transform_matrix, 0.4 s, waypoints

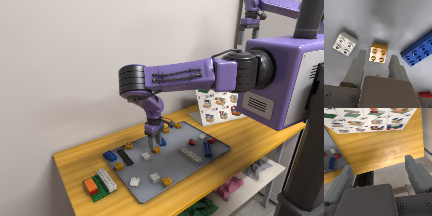R 495 -278 474, 0 0 -100, 0 -100 0, 94. L 426 342 48, 0 0 -100, 45 -89 0, 44. Base. Camera -330 700 640, 80 -42 -43, -47 -88 -2
right matrix: 1.000 0.000 0.000 0.495 0.000 -1.000 -0.001 -0.278 0.000 0.001 -1.000 0.474; gripper: 0.094
left matrix: 0.893 0.449 -0.004 0.426 0.449 -0.893 -0.001 0.342 -0.004 0.000 -1.000 0.048; gripper: 0.044
base: 0.000 0.000 0.000

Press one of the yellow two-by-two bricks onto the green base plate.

right matrix: 1.000 0.000 -0.002 0.495 0.000 -1.000 0.000 -0.278 -0.002 0.000 -1.000 0.474
left matrix: 0.897 0.441 -0.004 0.426 0.441 -0.897 -0.001 0.341 -0.004 -0.001 -1.000 0.023
